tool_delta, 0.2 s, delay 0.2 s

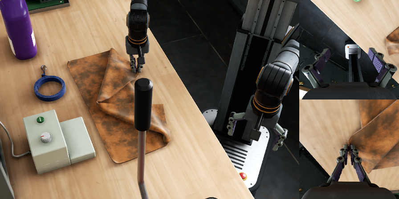R -12 1083 1097, -1 100 6, -99 0 -14, 7. L 303 899 647, 0 100 0, -92 0 39, 106. Camera 1103, 3 75 66, 100 -3 0

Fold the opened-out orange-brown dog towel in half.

R499502493501497500501 L500500500
